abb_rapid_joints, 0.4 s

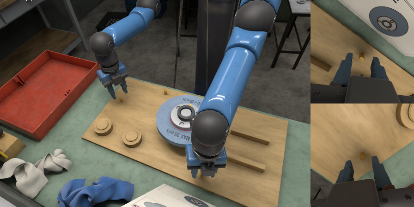R joints 0 5 97 1 -103 -59, 468 -215 917, 0 1 -100, 85 -52 -1, 40. L joints -4 39 44 0 -83 30, 649 181 911, 0 0 -100, 44 -90 0, 40. Torso joints 802. Base. Camera 912 224 1526, -55 -35 -76, -43 90 -10
T_ROB_R: MoveAbsJ [0.2,5.3,97.1,0.5,-102.6,-58.6], vmax, fine, tool0;
T_ROB_R: g_MoveTo 40.5;
T_ROB_L: MoveAbsJ [-3.5,39.3,44.0,-0.1,-83.2,29.9], vmax, fine, tool0;
T_ROB_L: g_MoveTo 40.1;
Set_torso [801.9];
Set_base [0.0,0.0,0.0];

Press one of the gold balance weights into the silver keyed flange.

T_ROB_R: MoveAbsJ [0.5,5.0,97.1,0.0,-101.9,-60.8], vmax, fine, tool0;
T_ROB_L: MoveAbsJ [-3.5,39.4,43.8,-0.1,-83.1,29.9], vmax, fine, tool0;
Set_base [0.0,-0.1,0.0];
